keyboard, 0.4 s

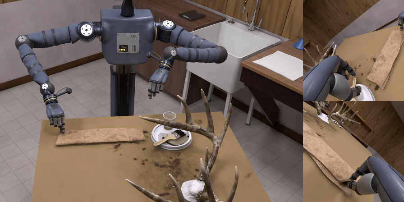R -361 1117 1368, 19 91 -38, 42 -42 -80, 0, tips 15 39 125, 17 52 126, 6 45 63, -10 43 56, -22 42 51. L 66 955 1472, -11 97 -23, 41 26 88, 16, tips 15 -25 124, 15 -69 125, 6 -43 74, -10 -40 66, -21 -39 59. Camera 2068, 4 56 83, 100 -6 0

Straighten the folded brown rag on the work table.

R> z15 thumb -1 -36 7 index -5 39 8 middle 0 -1 10 ring 0 -2 6 little -1 -1 6 L> x1
